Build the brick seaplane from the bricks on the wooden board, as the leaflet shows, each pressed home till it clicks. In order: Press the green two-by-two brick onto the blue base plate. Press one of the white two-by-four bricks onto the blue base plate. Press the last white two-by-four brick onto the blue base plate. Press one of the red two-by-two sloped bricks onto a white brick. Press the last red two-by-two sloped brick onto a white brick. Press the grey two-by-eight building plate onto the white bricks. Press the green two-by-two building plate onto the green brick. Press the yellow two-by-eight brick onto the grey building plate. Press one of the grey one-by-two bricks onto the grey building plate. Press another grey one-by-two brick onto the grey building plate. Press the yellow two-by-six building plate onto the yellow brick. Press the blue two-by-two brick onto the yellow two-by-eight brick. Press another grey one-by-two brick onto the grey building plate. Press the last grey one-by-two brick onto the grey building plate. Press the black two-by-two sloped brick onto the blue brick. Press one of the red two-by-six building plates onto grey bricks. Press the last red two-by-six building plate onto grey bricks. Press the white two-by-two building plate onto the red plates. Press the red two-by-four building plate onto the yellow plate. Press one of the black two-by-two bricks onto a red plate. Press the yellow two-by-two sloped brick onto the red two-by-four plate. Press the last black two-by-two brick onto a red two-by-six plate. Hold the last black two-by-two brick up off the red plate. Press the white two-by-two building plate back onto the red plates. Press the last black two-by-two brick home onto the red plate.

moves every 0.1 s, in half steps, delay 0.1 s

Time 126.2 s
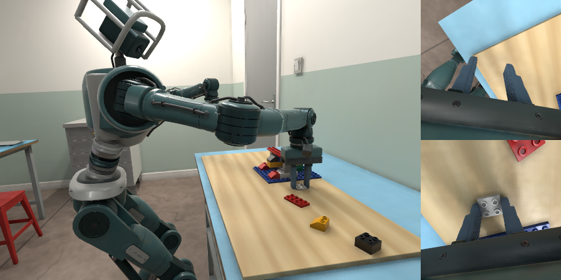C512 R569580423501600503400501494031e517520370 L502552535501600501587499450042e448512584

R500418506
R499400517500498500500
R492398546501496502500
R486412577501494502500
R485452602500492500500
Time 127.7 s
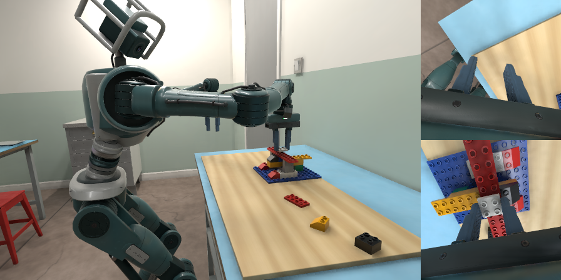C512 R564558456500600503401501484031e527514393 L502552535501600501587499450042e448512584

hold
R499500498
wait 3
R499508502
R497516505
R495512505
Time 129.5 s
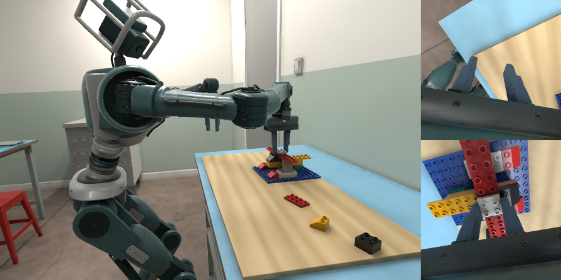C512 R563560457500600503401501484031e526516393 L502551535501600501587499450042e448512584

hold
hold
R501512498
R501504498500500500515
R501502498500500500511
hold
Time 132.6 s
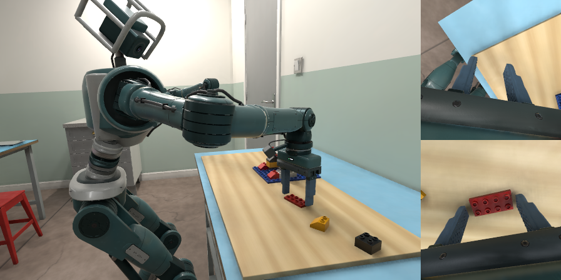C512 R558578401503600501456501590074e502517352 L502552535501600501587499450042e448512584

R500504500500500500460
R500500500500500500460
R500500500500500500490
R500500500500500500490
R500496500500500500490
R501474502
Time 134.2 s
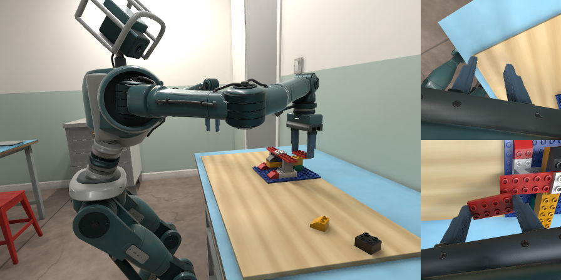C512 R573555434502600500471500596063e523513380 L502552535501600501587499450042e448512584

R552522602501516498500
R544526583501512498500
R535528565499510498500
R524524541
R512518521
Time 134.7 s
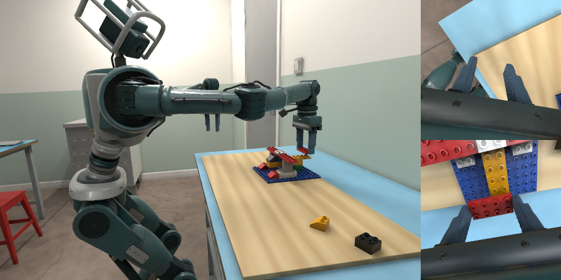C512 R585560459502600500483501599063e529513411 L502552535501600501587499450042e449512584

R506512507502502499500
R502506501
R500502500500500500500
hold
hold
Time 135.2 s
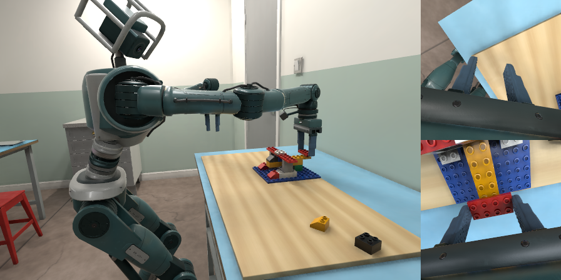C512 R587563462503600500484500599063e528513415 L502552535501600501587499450042e448512584

R498508499
R494514500
R492510500
R492504500
R497504503
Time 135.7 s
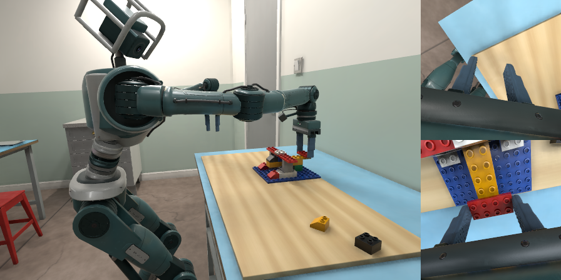C512 R586564462503600500484501599063e528514414 L502552535501600501587499450042e448512584

R501504504
R502504499
R501504496
R499504496
R500508500
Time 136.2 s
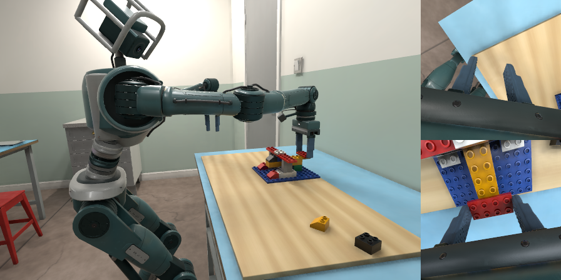C512 R586564462503600500484501599063e528514413 L502552535501600501587499450042e448512584

R501518502
R501528502
R501526502
R501524502
hold
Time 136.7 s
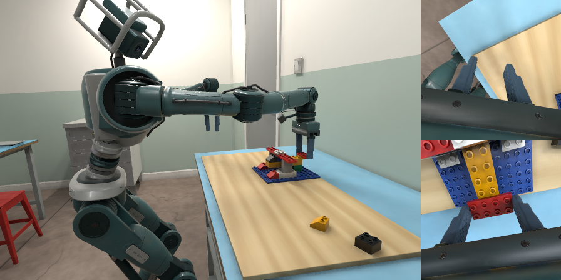C512 R586565462503600500484501599063e528515414 L502551534501600501587499450042e448512584

hold
R500512500
R498502501501500502514
R498500501501500502511
hold
R500498500
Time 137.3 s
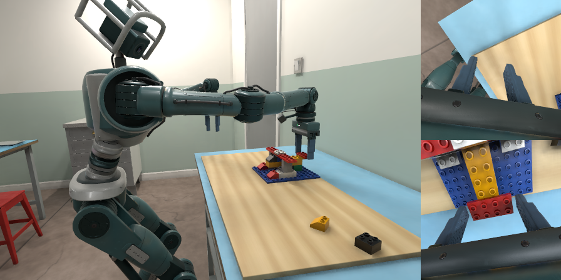C512 R585565462502600500484501599074e528515413 L502552535501600501587499450042e448512584

R500494500
R501480498
R501466489500500500468
R493462454500496500500
R487470416500492500500
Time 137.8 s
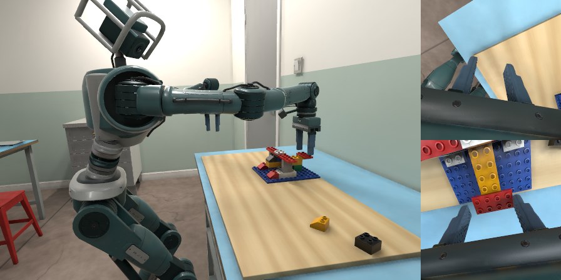C512 R585560460502600500484500599061e529513412 L502552535501600501587499450042e448512584

R487484387500492500500
R486496377500490500500
R488506375500490500500
R491512380501490502500
R492514377501490502500
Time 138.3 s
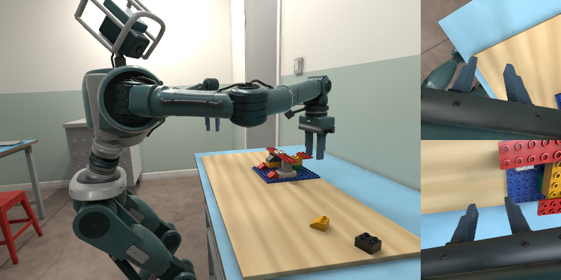C512 R582558429503600500475500597042e524513384 L502552535501600500587499450042e448512584

R492516377500490500500
R493518377500490500500
R490520376498490501500
R490520376498490501500
R489518379500490500500
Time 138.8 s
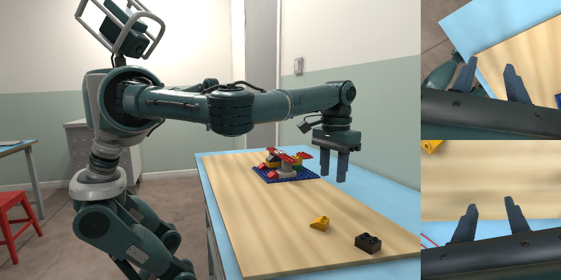C512 R579563394503600500465501594042e513514364 L502552535501600500587499450042e448512584

R486522375500490500500
R483526374500490500500
R488526385500492500500
R493524400498492501500
R494520429498494501500
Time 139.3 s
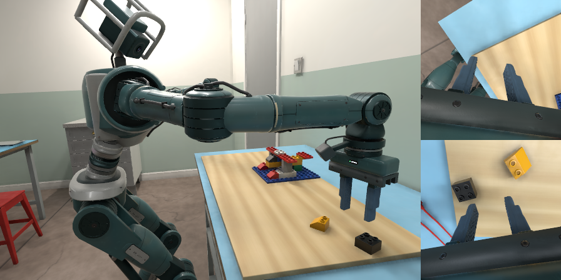C512 R576569361503600501457500590042e503514352 L502551535501600501587499450042e448512584

R495514452500496500500
R497508476
hold
hold
hold
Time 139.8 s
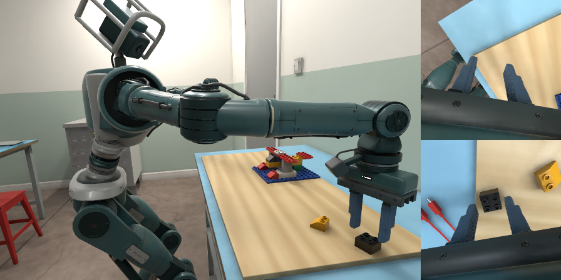C512 R575572352503600501455500589042e501514351 L502552535501600501587499450042e448512584

hold
R501516502
R503532503
R505532503
R502522499500500500460
R499512498500500500460
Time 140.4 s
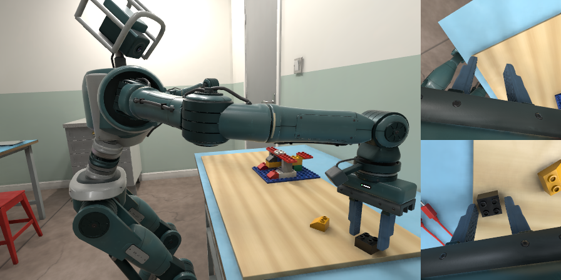C512 R576577352502600501455500589042e502516352 L502552535501600501587499450042e448512584

R500504500499500498462
hold
R501496502
R497482511
R494464529500502500500
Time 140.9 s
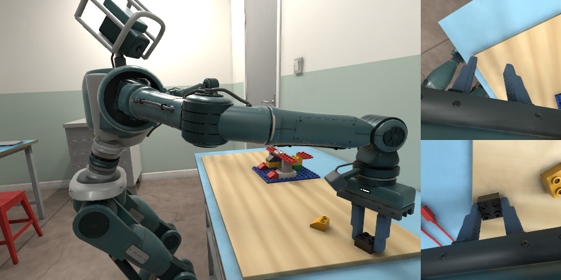C512 R576578352503600501455501589031e502516351 L502552535501600501587499450042e448512584

R491458563500506500500
R490460598501510502500
R489462615501512502500
R487462622500512500500e519494515
R484466621500510500500e525494522
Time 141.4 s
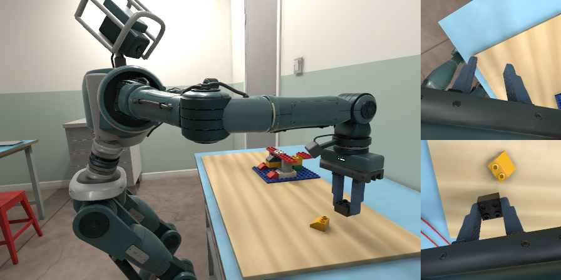C512 R573568373503600500461501592031e502514351 L502552535501600501587499450042e448512584

R483468623501512502500e528496527
R483470623501512502500
R482472621501512502500
R482472621502512499500
R483478615502512499500
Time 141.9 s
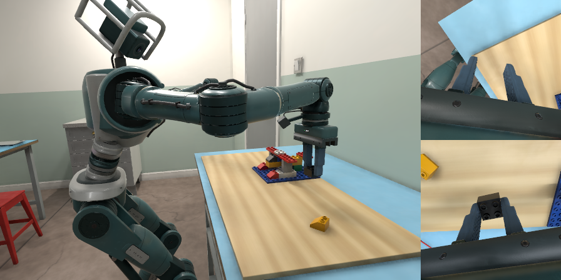C512 R568559407503600500471501596031e511513360 L502551535501600501587499450042e449512584

R485480616500512500500
R487484616500510500500
R486496604500510500500
R486506583502508499500
R492514552502504499500
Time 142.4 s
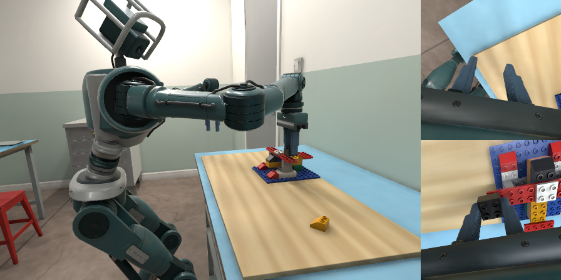C512 R564554438503600499482501598031e522514378 L502552535501600501587499450042e449512584

R497516528
R499510511
hold
hold
hold
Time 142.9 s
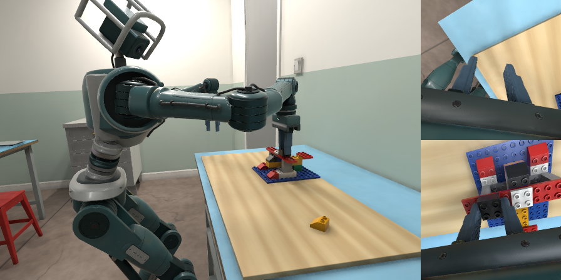C512 R563557446503600500483501599031e523515382 L502552535501600501587499450042e449512584

R504506501
R509512502
R511508503
R509502504500502500500
R504502499
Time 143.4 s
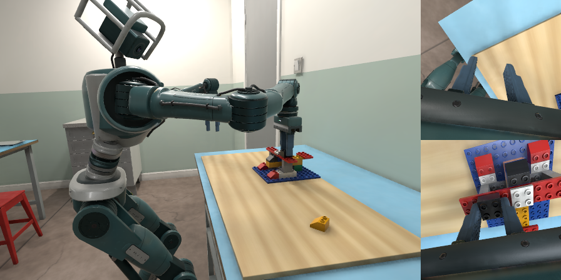C512 R565558446503600500483501599031e524516384 L502552535501600501587499450042e448512584

hold
R498502501
R499502504
hold
R502504499
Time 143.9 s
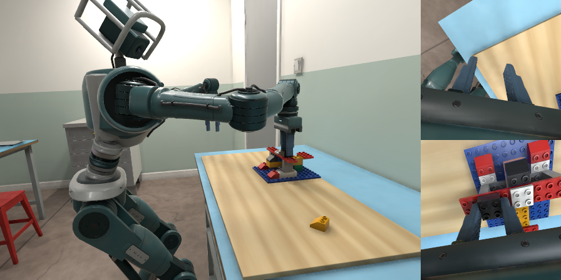C512 R565558447503600500484501599031e524516384 L502552535501600501587499450042e449512584

R502514499
R502524499
R502526499
hold
hold
R502510499
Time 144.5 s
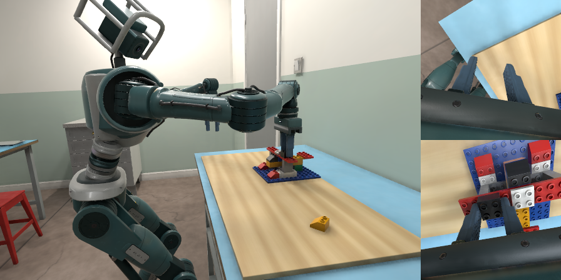C512 R565559447503600500484500599031e524516384 L502551535501600501587499450042e448512584

R502500499500500500514
R502498499500500500508
hold
hold
R500494500
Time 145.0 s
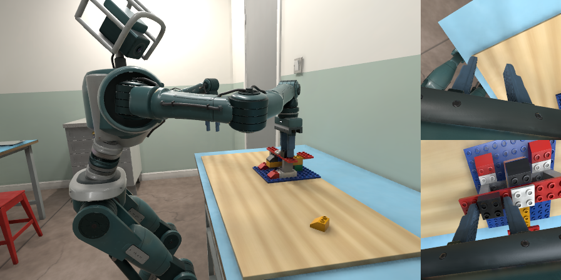C512 R565559447503600500484501599039e524516384 L502552535501600501587499450042e449512584

R499474498
R499454488500504500504
R495458454500516500500
R491478415500528500500
R491502393501536502500
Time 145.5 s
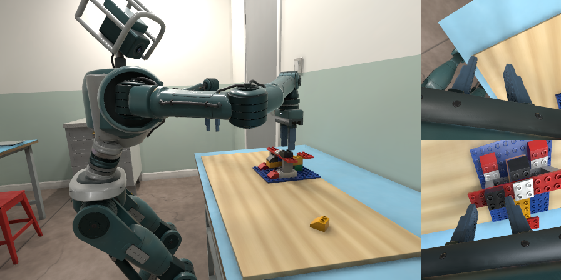C512 R564552442503600500489501599043e523513381 L502552535501600500587499450042e448512584

R491520386501540502500e452500418
R495530385500540500500e447498422
R498534382498538501500e448498432
R499534384498538501500
R498532388500538500500
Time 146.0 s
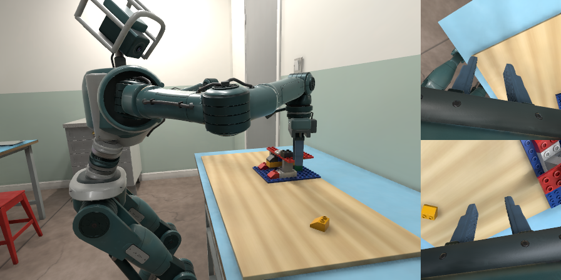C512 R563557411503600499526501597043e509513359 L502552535501600500587499450042e448512584

R497534393500536500500
R497538393500536500500
R497538401500534500500
R497536416500530500500
R497532438500522500500
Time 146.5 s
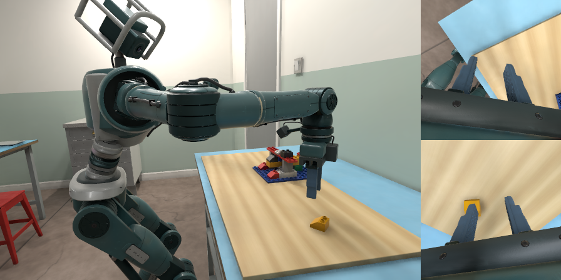C512 R563566382502600498557500582043e496512346 L502552535501600501587499450042e448512584

R497524461498514501500
R498514480498508501500
hold
hold
hold
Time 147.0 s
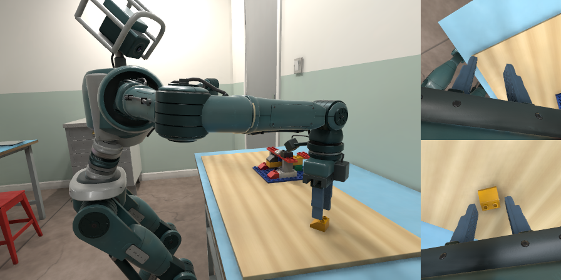C512 R562572372502600498567501574043e492512344 L502552535501600501587499450042e448512584

R498518499500498500500
R498534499
R499532498
R500518500500500500460
R500508500500500500460
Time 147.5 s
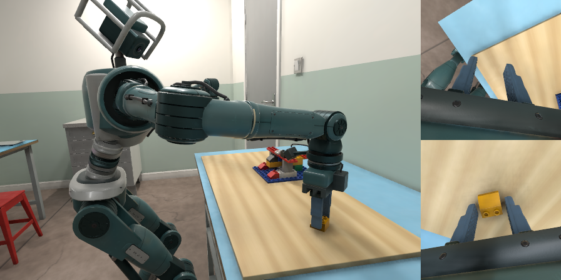C512 R562578372501600498567501575043e493513344 L502552535501600501587499450042e448512584

R500502500500500500460
hold
hold
hold
R500500500500500500466
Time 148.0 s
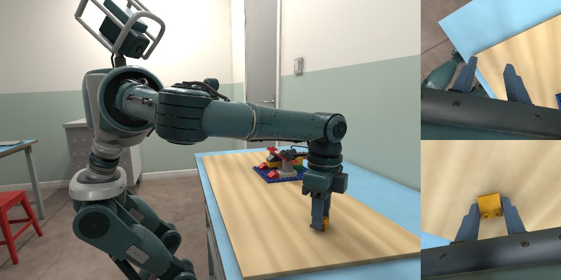C512 R562578372501600498567501575031e493513344 L502552535501600501587499450042e448512584

hold
R500498500
R501482510500496500500
R503464524500494500500
R512458551500486500500
R524460578500478500500
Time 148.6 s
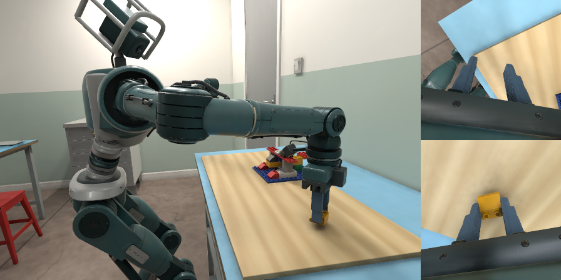C512 R562574374502600498565501576031e493513345 L502552535501600501587499450042e448512584

R532462597500472500500
R531464603500472500500e563502553
R531466601500472500500
R530466600500470500500
R528470606500470500500
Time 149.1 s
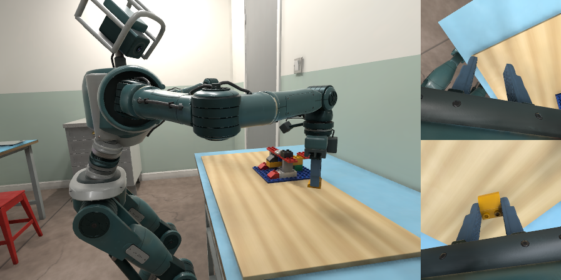C512 R570564399502600498544501590031e507514357 L502551535501600501587499450042e448512584

R526474607500470500500
R531476610502470499500
R533478611502470499500
R532480614499470498500
R530484612499470498500
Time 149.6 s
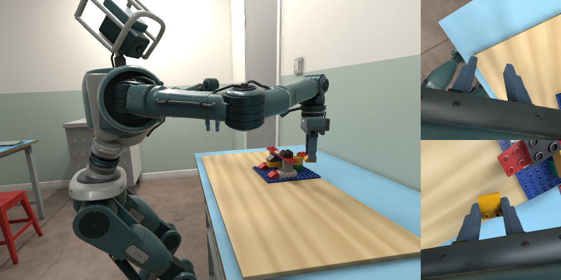C512 R578556429502600499516500599031e522513379 L502552535501600501587499450042e448512584

R532492614499470498500
R531502610501470498500
R522516587502476499500
R516526558499482498500
R509528531499490498500
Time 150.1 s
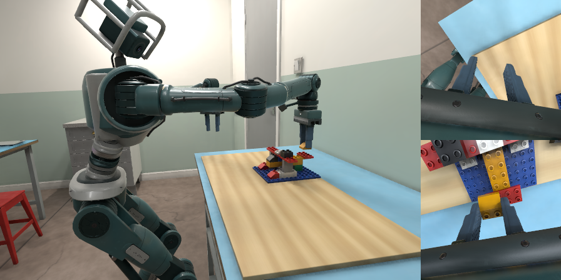C512 R585555458502600500489501599031e529511409 L502552535501600501587499450042e448512584

R502524514
hold
R500504500
hold
hold
R502506499500498500500
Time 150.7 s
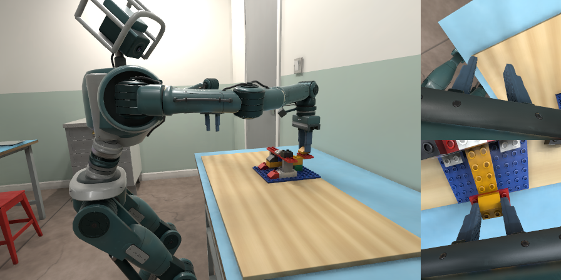C512 R586560463503600499485501599031e529512415 L502552535501600501587499450042e448512584

R502510499
R504510501
R506506500
R503506497
hold
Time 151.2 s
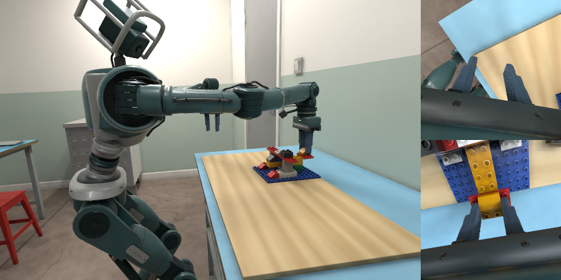C512 R587561462503600499484501599031e528513416 L502551535501600501587499450042e448512584

R498504501
R499504504
R501504502
R500506500
R499518498
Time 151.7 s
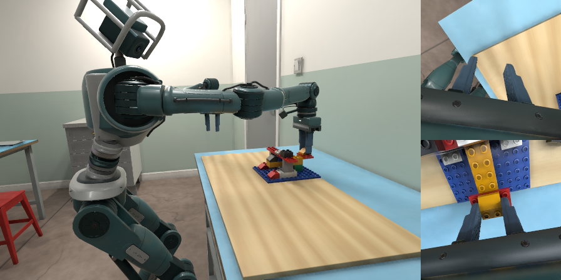C512 R587561463503600499484501599031e528513416 L502552535501600501587499450042e448512584

R499530498
R499530498
hold
hold
R499514498
R499506498499500502515
